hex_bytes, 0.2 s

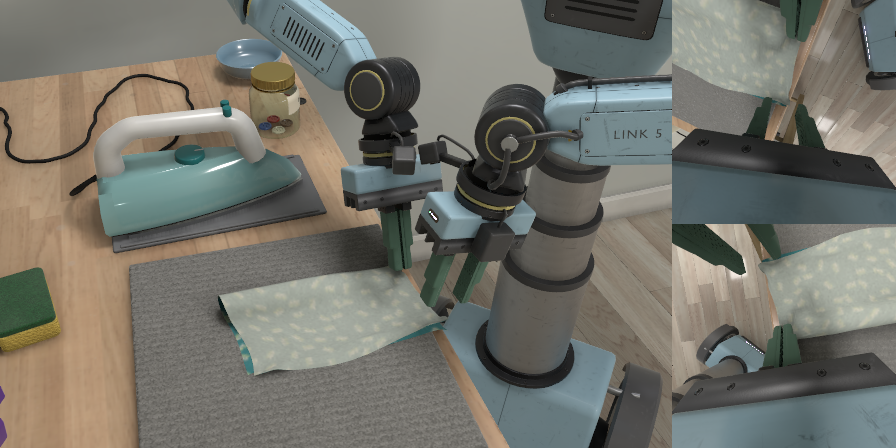R 79 587 656, 12 89 -44, -93 -5 -36, 2. L 125 564 575, -23 97 -10, 89 25 37, 34. Camera 618, 0 63 78, 100 0 0

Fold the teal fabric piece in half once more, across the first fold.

8017FF800800800800F998517FB8088B57FC7FFB0B
